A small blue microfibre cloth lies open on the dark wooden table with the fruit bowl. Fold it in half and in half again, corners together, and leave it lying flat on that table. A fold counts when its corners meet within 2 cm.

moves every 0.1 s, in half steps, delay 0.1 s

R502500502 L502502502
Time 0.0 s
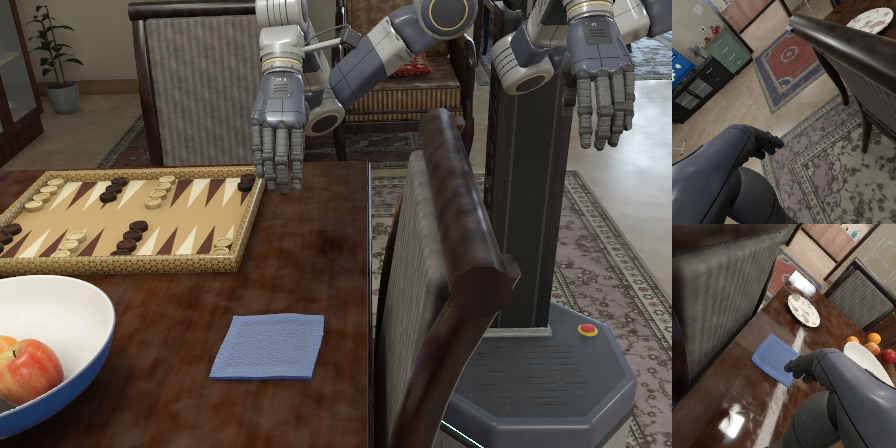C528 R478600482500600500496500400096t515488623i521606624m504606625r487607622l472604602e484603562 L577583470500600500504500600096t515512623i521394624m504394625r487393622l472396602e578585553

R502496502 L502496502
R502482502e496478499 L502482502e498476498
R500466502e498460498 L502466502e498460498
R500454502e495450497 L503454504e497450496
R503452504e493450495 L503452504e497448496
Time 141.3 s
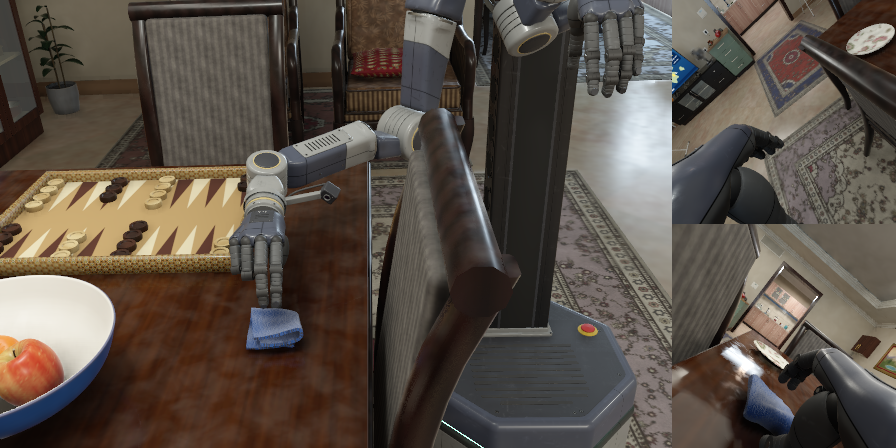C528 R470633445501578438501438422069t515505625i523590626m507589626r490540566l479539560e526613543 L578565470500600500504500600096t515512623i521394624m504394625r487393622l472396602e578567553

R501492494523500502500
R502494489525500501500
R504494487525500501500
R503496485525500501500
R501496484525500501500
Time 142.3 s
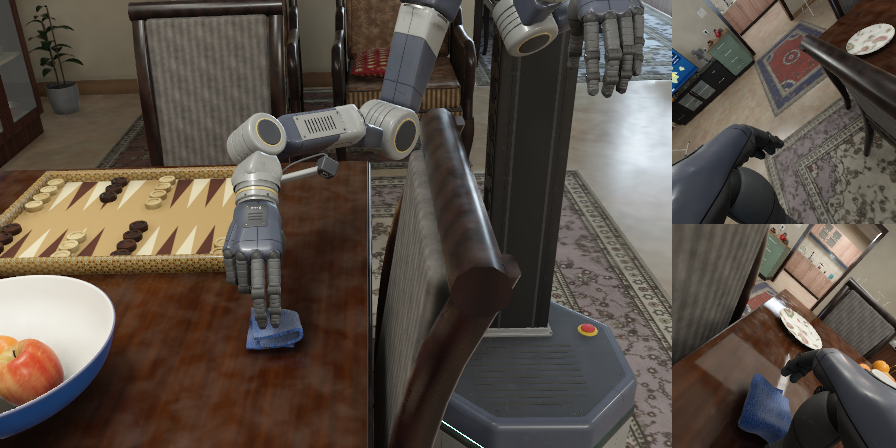C528 R470632439501598480503480402086t515496625i523597625m507597626r490540566l479539560e514605531 L578565470500600500504500600096t515512623i521394624m504394625r487393622l472396602e578567553

R503504485520500500500e472474473
R502506487519500502500
R500506492516500501500
R503506493512500500500
R503504495508500500500
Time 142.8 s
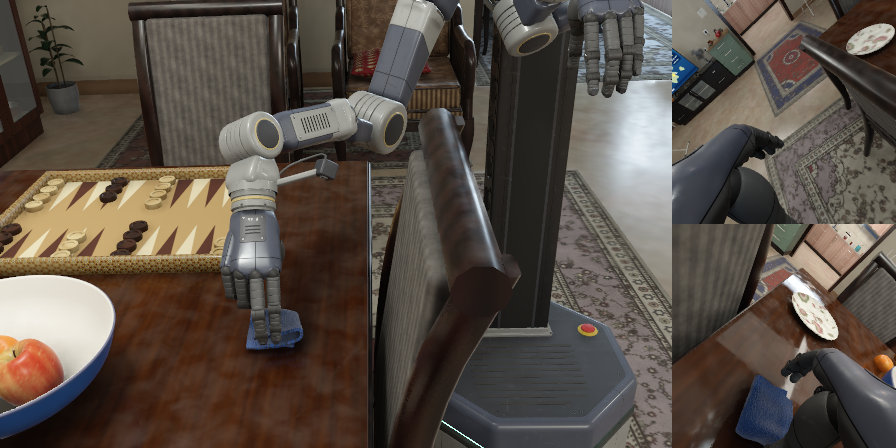C528 R470633436501600497503497400086t515496625i523597625m507597626r490540566l479539560e509599525 L578565470500600500504500600096t515512623i521394624m504394625r487393622l472396602e578567553

R504502497504500501500
hold
hold
R500500502
R500502502502500500500
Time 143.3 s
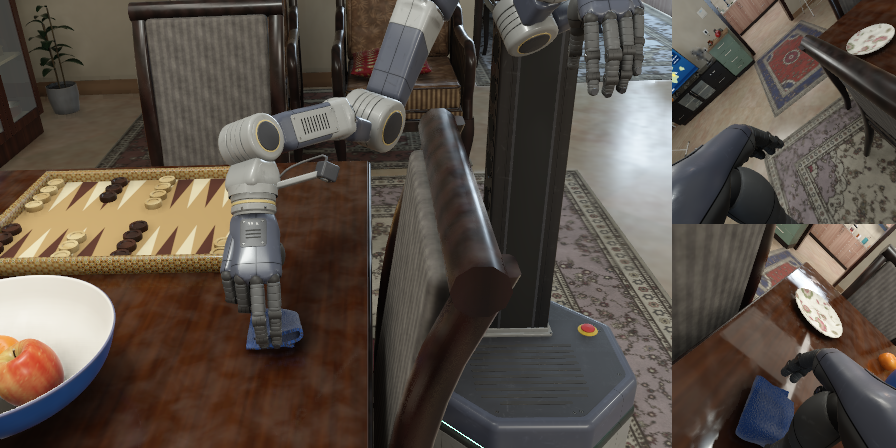C528 R470634435500600499503499400086t515496625i523597625m507597626r490540566l479539560e509598524 L578565470500600500504500600096t515512623i521394624m504394625r487393622l472396602e578567553

R503508504512500500500
R505514503521502502500
R502512508515502501500
R498504513
R495502515
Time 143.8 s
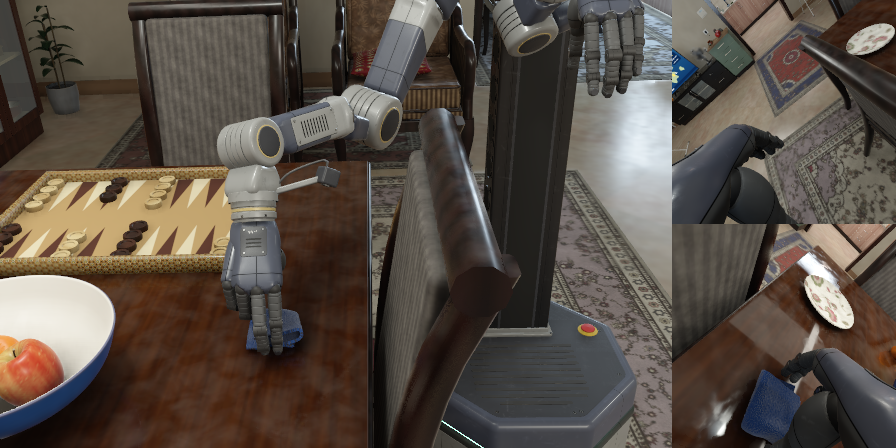C528 R470636437500600510502510401086t515496625i523597625m507597626r490540566l479539560e507596521 L578566470500600500504500600096t515512623i521394624m504394625r487393622l472396602e578567553

R490500512
R489500508
R491500506
R495500503
hold
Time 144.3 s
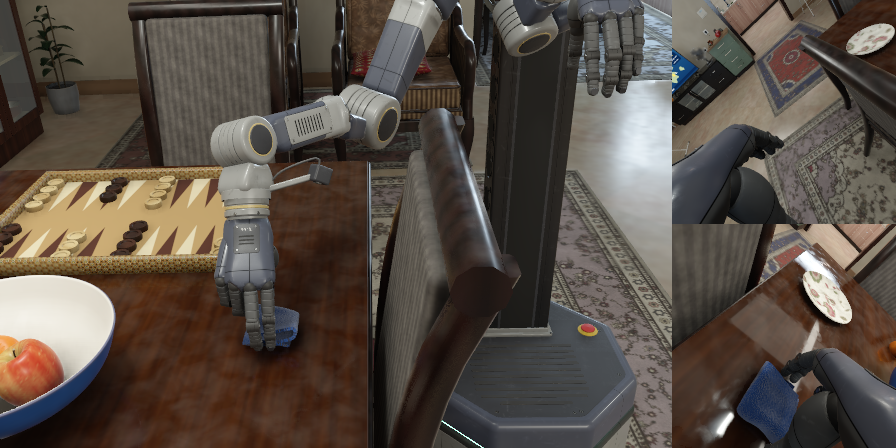C528 R467636439501600510502510400086t515496625i523597625m507597626r490540566l479539560e507596523 L578565470500600500504500600096t515512623i521394624m504394625r487393622l472396602e578567553

hold
hold
R495502503490494500500
R488506502482490500500
R486510503478488500500
R489512504479488498500
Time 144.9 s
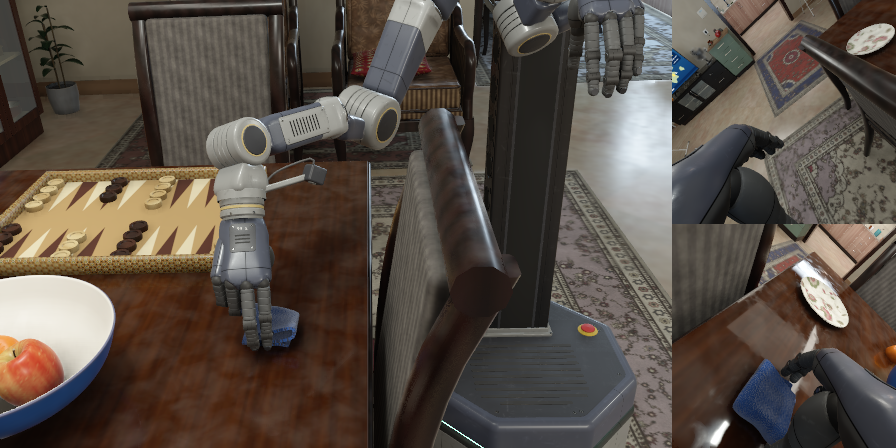C528 R465637439500600501507501400086t515496625i523597625m507597626r490540566l479539560e507598525 L578565470500600500504500600096t515512623i521394624m504394625r487393622l472396602e578567553

R495508503487492498500
R498502502
hold
hold
Rt500503500i500496500m500496500
R501500504498502500500t500504500i500495500
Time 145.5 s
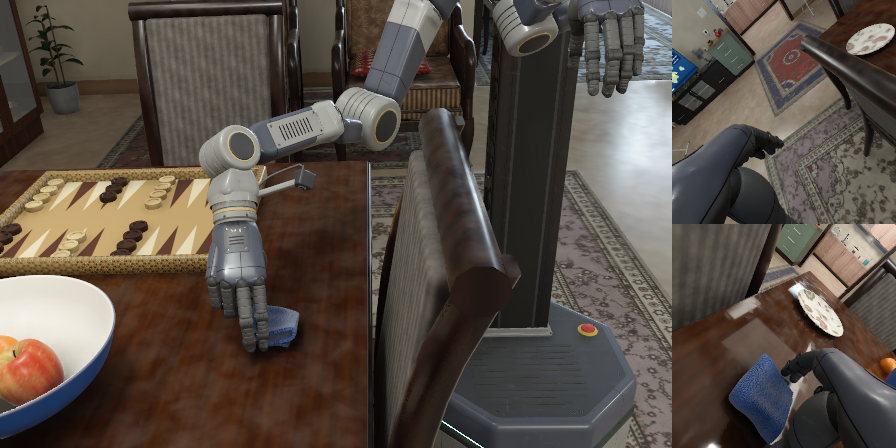C528 R464638439501600493512493401086t515496625i523597625m507597626r490540566l479539560e507598526 L578565470500600500504500600096t515512623i521394624m504394625r487393622l472396602e578567553

Rm500496500
R501500504t500503500i500495500m500495500
R501500504500502500500t500503500
Rt500503500
R501500504498502500500t500501500i501500500m500500499
